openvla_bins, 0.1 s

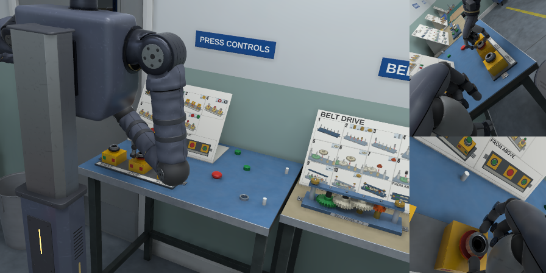R -237 75 1459, -10 93 37, 63 -23 75, 23, tips 16 21 107, 17 71 108, 7 45 63, -10 43 56, -22 42 51. L -567 -130 1598, 14 96 25, -85 -1 53, 19, tips 15 -23 125, 15 -70 125, 6 -43 74, -10 -41 66, -22 -39 59. Camera 700, 8 -92 -38

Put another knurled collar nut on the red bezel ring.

128 128 128 128 128 128 81 128 128 128 128 128 128 128 127 130 128 128 128 128 128 129 128 128 128 128 128 128 51 128 128 128 128 128 128 128 128 128 128 128 128 128 128 128
